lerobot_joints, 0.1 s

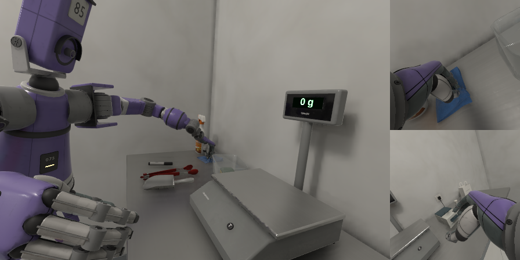R joints 98 76 -85 125 -162 29 -50, 539 -173 1141, 44 75 -50, 90 -38 22, 55, tips 15 12 124, 21 82 125, 4 82 125, -12 82 122. L joints 115 97 -115 83 59 -42 55, 372 674 938, 2 1 -100, -64 -77 -2, 0, tips 15 -42 122, 20 -55 124, 4 -53 123, -13 -51 122. Torso joints 476. Camera 713 -319 1290, -40 90 -17, 91 41 4
{"right_j1.pos": 98.1, "right_j2.pos": 75.7, "right_j3.pos": -85.1, "right_j4.pos": 125.4, "right_j5.pos": -161.7, "right_j6.pos": 28.8, "right_j7.pos": -49.8, "right_grip.pos": 58, "right_thumb_x.pos": 14.5, "right_thumb_y.pos": 11.6, "right_thumb_z.pos": 124.0, "right_index_x.pos": 21.0, "right_index_y.pos": 81.8, "right_index_z.pos": 125.4, "right_middle_x.pos": 4.0, "right_middle_y.pos": 81.9, "right_middle_z.pos": 125.3, "right_ring_x.pos": -12.4, "right_ring_y.pos": 82.4, "right_ring_z.pos": 121.7, "left_j1.pos": 115.1, "left_j2.pos": 97.3, "left_j3.pos": -115.3, "left_j4.pos": 83.0, "left_j5.pos": 59.5, "left_j6.pos": -41.8, "left_j7.pos": 55.3, "left_grip.pos": 0, "left_thumb_x.pos": 15.2, "left_thumb_y.pos": -41.8, "left_thumb_z.pos": 122.4, "left_index_x.pos": 20.3, "left_index_y.pos": -54.6, "left_index_z.pos": 124.5, "left_middle_x.pos": 4.3, "left_middle_y.pos": -52.5, "left_middle_z.pos": 123.4, "left_ring_x.pos": -12.8, "left_ring_y.pos": -50.7, "left_ring_z.pos": 121.9, "t1.pos": 475.6}

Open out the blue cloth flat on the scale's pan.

{"right_j1.pos": 98.1, "right_j2.pos": 75.8, "right_j3.pos": -85.1, "right_j4.pos": 125.4, "right_j5.pos": -161.7, "right_j6.pos": 28.8, "right_j7.pos": -49.8, "right_grip.pos": 58, "right_thumb_x.pos": 14.6, "right_thumb_y.pos": 11.3, "right_thumb_z.pos": 124.0, "right_index_x.pos": 21.0, "right_index_y.pos": 82.1, "right_index_z.pos": 125.5, "right_middle_x.pos": 4.0, "right_middle_y.pos": 81.4, "right_middle_z.pos": 124.8, "right_ring_x.pos": -12.5, "right_ring_y.pos": 82.3, "right_ring_z.pos": 121.7, "left_j1.pos": 115.5, "left_j2.pos": 97.9, "left_j3.pos": -113.9, "left_j4.pos": 83.7, "left_j5.pos": 59.8, "left_j6.pos": -43.3, "left_j7.pos": 54.1, "left_grip.pos": 0, "left_thumb_x.pos": 17.5, "left_thumb_y.pos": -56.8, "left_thumb_z.pos": 116.2, "left_index_x.pos": 20.3, "left_index_y.pos": -43.5, "left_index_z.pos": 120.5, "left_middle_x.pos": 4.5, "left_middle_y.pos": -50.0, "left_middle_z.pos": 122.3, "left_ring_x.pos": -12.8, "left_ring_y.pos": -50.4, "left_ring_z.pos": 121.8, "t1.pos": 475.6}
